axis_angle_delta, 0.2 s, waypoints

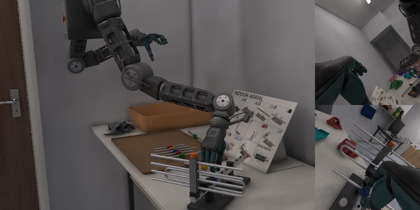R 321 -655 110, -1 -1 -100, -76 -65 1, 8, tips 15 30 124, 15 62 125, 7 43 74, -10 40 66. L 359 121 459, 24 -66 -71, -24 67 -70, 96, tips 15 12 123, 21 -106 124, 4 -106 125, -13 -107 122. Base. Camera -186 -1776 579, 27 94 -20, 96 -28 -4

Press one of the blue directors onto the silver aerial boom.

right position: 0.1 0.2 0.0; rotation: 0.65 -0.64 0.40 0.7; gripper: 1.0; thumb: 0.0 0.0 0.0; index: 0.0 0.2 0.0; middle: 0.0 0.0 0.0; ring: 0.0 0.0 0.0
left position: 0.0 0.1 -0.1
base: 0.0 0.0 0.0
